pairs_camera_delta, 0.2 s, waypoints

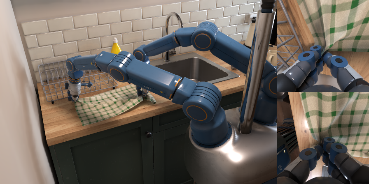R 25 4 1308, 3 86 51, -40 -45 80, 0, tips 0 -5 116, 18 6 119, -17 7 119. L -342 32 1332, -21 77 61, 34 64 -69, 0, tips 0 7 117, 17 -9 120, -18 -5 118. Camera 1604, -5 -88 -48

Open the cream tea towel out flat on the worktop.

R: position x=-7 y=-28 z=-3 rotation rx=+0.3 ry=-0.3 rz=+0.5 thumb thumb_x=+0 thumb_y=+17 thumb_z=-12 index index_x=-3 index_y=-13 index_z=-8 middle middle_x=+2 middle_y=-14 middle_z=-9 | L: position x=+0 y=+0 z=+0 thumb thumb_x=+0 thumb_y=-17 thumb_z=-12 index index_x=-2 index_y=+16 index_z=-9 middle middle_x=+3 middle_y=+12 middle_z=-7
